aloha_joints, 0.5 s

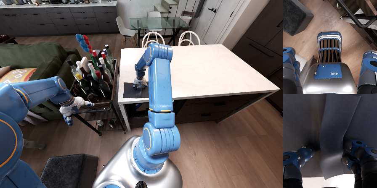R joints 39 39 -3 90 -19 39 -67, 412 -501 26, 2 2 -100, 77 63 3, 51, tips 0 -39 116, 15 35 117, -15 35 117. L joints -52 43 -32 97 4 54 113, 447 -25 195, 0 0 -100, 0 -100 0, 115, tips 0 72 116, 15 -71 117, -15 -71 117. Torso joints 267. Camera 28 -58 684, 39 -47 -79, -77 -64 0
[-0.903, 0.743, -0.565, 1.694, 0.068, 0.944, 1.965, 1.00, 0.000, 0.072, 0.116, 0.015, -0.071, 0.117, -0.015, -0.071, 0.117, 0.681, 0.685, -0.046, 1.566, -0.328, 0.688, -1.167, 0.45, 0.000, -0.039, 0.116, 0.015, 0.035, 0.117, -0.015, 0.035, 0.117, 0.267]

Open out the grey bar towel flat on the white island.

[-0.903, 0.743, -0.565, 1.694, 0.068, 0.944, 1.965, 1.00, 0.000, 0.072, 0.116, 0.015, -0.071, 0.117, -0.015, -0.071, 0.117, 0.685, 0.685, -0.046, 1.569, -0.328, 0.684, -1.170, 0.44, 0.000, -0.037, 0.116, 0.015, 0.035, 0.117, -0.015, 0.035, 0.117, 0.267]
